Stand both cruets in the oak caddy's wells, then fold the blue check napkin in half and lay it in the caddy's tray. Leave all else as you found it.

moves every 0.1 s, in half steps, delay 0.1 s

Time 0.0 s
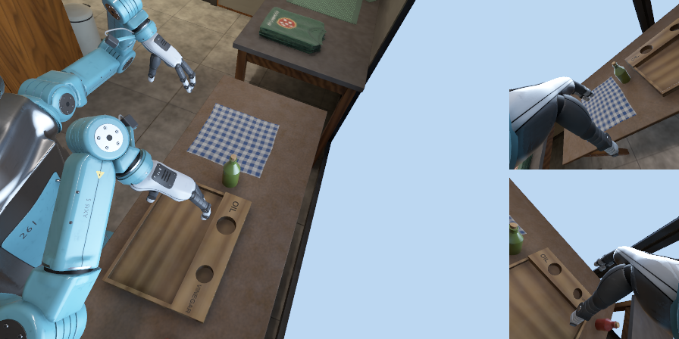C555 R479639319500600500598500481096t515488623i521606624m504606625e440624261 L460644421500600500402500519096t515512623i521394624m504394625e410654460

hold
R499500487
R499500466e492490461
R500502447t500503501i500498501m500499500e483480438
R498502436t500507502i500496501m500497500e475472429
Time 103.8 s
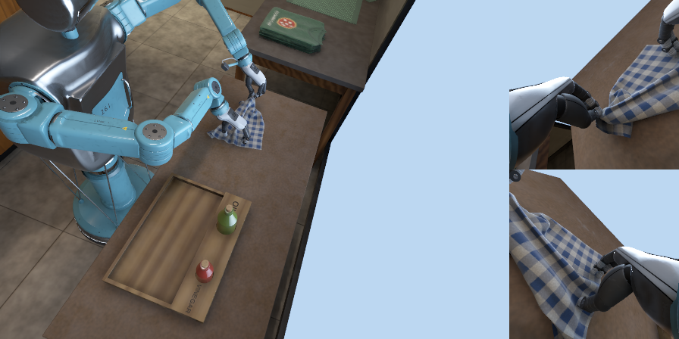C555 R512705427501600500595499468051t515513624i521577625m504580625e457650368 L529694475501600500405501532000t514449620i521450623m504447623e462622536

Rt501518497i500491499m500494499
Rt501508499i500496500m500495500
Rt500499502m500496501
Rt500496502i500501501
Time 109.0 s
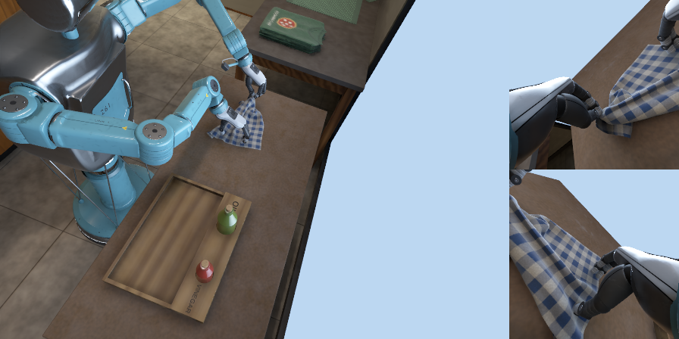C555 R512703427503600499595497468070t515499623i521583625m504583625e458650368 L529694475501600500405501532000t514449620i521450623m504447623e462622536

R502496499501500502500t500499501i500511500m500511500
R501502502t500498500
R500510500
R500514500
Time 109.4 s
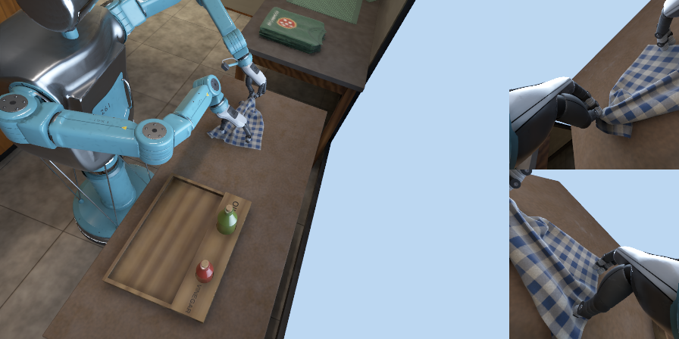C555 R512702427502600499595498468082t515498624i521595625m504595625e458649368 L529694475501600500405501532000t514449620i521450623m504447623e462622536

R500512500
R500508500
R500506500
R500506500
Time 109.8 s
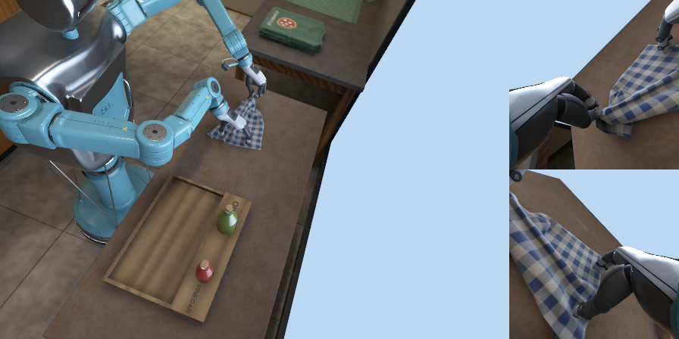C555 R512705427502600499595498468083t515498624i521596625m504595625e457650368 L529694475501600500405501532000t514449620i521450623m504447623e462622536

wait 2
Rt500502501i500498500m500498500
Rt500505500i500496500m500497500
Rt500507501i500496501m500498500
Rt501516501i500492501m500496500
Rt501526500i500486501m500492500
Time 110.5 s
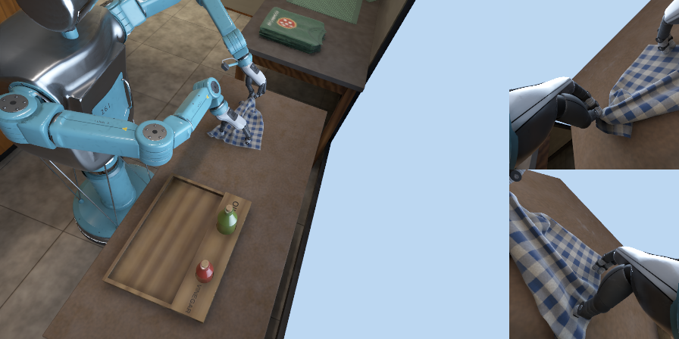C555 R512705427502600500595498468080t515499624i521593625m504594625e457651368 L529694475501600500405501532000t514449620i521450623m504447623e462622536

Rt502528499i500485500m500491500
Rt502529497i500486499m500491499
Ri500490498m500490499
Rt500486500i500511499m500502500
